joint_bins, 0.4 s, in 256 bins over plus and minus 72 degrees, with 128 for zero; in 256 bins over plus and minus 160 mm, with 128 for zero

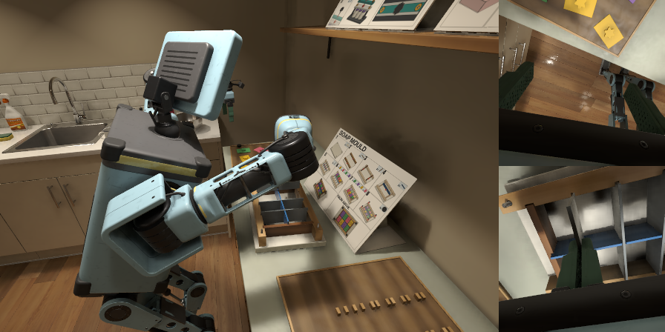R joints 135 6 -107 81 -67 79 84, 507 20 137, 0 0 -100, -24 -97 0, 3. L joints 20 119 19 105 121 -94 22, 397 447 281, 0 0 -100, 0 -100 0, 110. Torso joints 416. Base. Camera 117 -729 674, 26 83 -49, 94 -33 -4

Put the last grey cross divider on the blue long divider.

127 128 127 128 127 127 128 0 128 128 128 128 128 128 128 255 128 128 128 128
